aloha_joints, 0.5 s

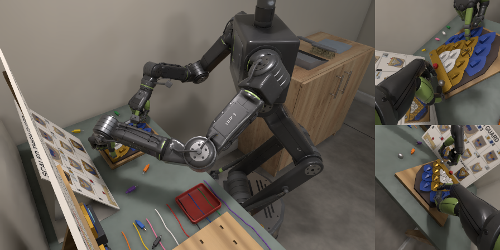R joints 34 13 -38 98 40 -77 -9, 485 0 35, 2 3 -100, 59 80 4, 0, tips 33 78 94, 29 110 121, 5 40 64, -10 37 59, -22 38 55. L joints 53 37 -45 73 77 -67 -35, 583 213 51, 0 -1 -100, -59 81 0, 16, tips 17 -25 106, 17 -68 108, 6 -44 74, -10 -41 66, -21 -40 59. Torso joints 405. Base. Camera 293 935 753, 0 -78 -63, -100 2 -2
[0.917, 0.647, -0.789, 1.275, 1.342, -1.170, -0.614, 0.17, 0.017, -0.025, 0.106, 0.017, -0.068, 0.108, 0.006, -0.044, 0.074, -0.010, -0.041, 0.066, -0.021, -0.040, 0.059, 0.597, 0.234, -0.666, 1.716, 0.691, -1.346, -0.151, 0.00, 0.033, 0.078, 0.094, 0.029, 0.110, 0.121, 0.005, 0.040, 0.064, -0.010, 0.037, 0.059, -0.022, 0.038, 0.055, 0.405, 0.000, 0.000, 0.000]

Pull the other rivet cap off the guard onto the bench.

[0.889, 0.640, -0.794, 1.259, 1.328, -1.136, -0.639, 0.17, 0.017, -0.025, 0.106, 0.017, -0.068, 0.108, 0.006, -0.044, 0.074, -0.010, -0.041, 0.066, -0.021, -0.040, 0.059, 0.603, 0.229, -0.680, 1.696, 0.680, -1.364, -0.147, 0.00, 0.033, 0.078, 0.094, 0.028, 0.103, 0.124, 0.005, 0.040, 0.064, -0.010, 0.037, 0.059, -0.022, 0.038, 0.055, 0.405, 0.000, 0.000, 0.000]
